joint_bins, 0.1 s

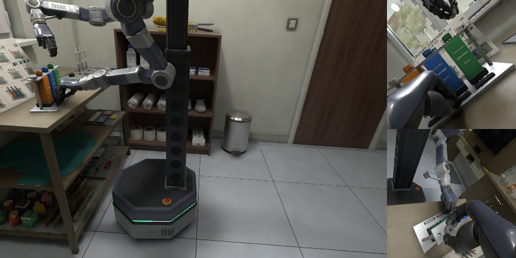R joints 19 80 -74 52 110 -100 -94, 518 -83 971, 0 0 -100, -64 77 0, 18, tips 15 31 124, 24 62 124, 7 65 125, -10 43 56, -22 42 51. L joints 29 -28 -44 98 -87 -14 71, 438 51 790, 57 -2 -82, -82 2 -58, 0, tips 12 -48 122, 21 -49 125, 4 -52 127, -12 -47 121, -28 -49 110. Torso joints 578. Base. Camera -144 1173 1199, -5 -89 -45, -100 3 5

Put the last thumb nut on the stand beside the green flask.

128 128 128 128 128 128 128 7 128 130 127 128 127 128 128 128 128 128 128 128 128 128 128 128 128 128 128 128 128 128 0 128 128 128 128 128 128 128 128 128 128 128 128 128 128 128 128 128 128 128
